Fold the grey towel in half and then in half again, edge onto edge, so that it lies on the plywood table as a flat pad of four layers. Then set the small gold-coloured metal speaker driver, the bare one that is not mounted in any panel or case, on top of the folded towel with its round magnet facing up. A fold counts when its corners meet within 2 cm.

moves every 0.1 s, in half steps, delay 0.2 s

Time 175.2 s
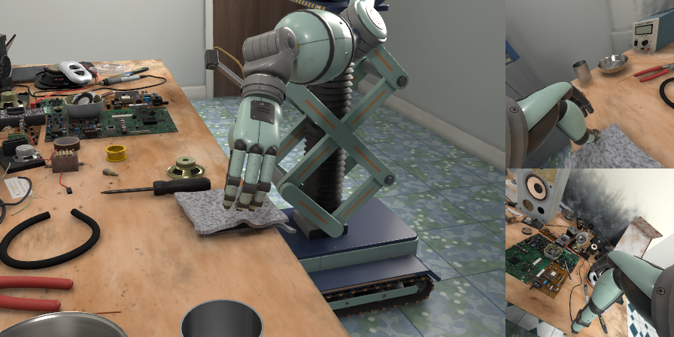C524 R445533607500600500404500470096t515488623i521606624m504606625r487607622e453501694 L495582416474596490491508599034t515478624i521429625m504428625r487429622e556543514

L516482514500532491500
L514480515500532491500
L514482515502532490500
L514482515500532491500
L514482515500532491500
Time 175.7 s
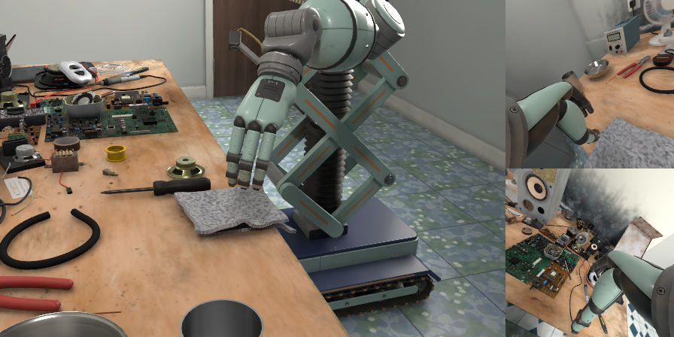C524 R445533607500600500404500470096t515488623i521606624m504606625r487607622e453501694 L498576420482598496523508597034t515478624i521429625m504428625r487429622e563541512

L516482514500532491500
L514480515500532491500
L515482517502532490500
L515482517501532488500
L514482518499532489500
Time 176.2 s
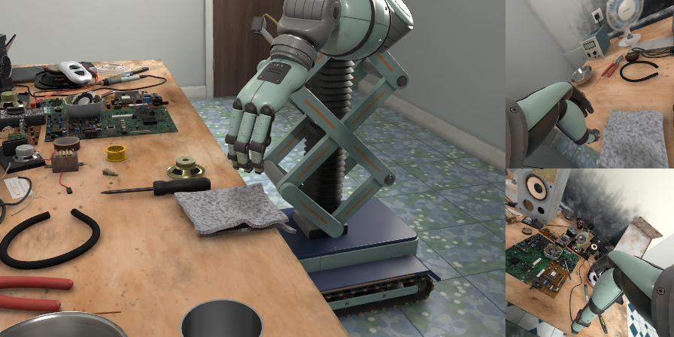C524 R445533607500600500404500470096t515488623i521606624m504606625r487607622e453501694 L501571422490600499552506585034t515478624i521429625m504428625r487429622e566538511

L514484518500530491500
L512492514500522496500
L510500511501514497500
hold
hold
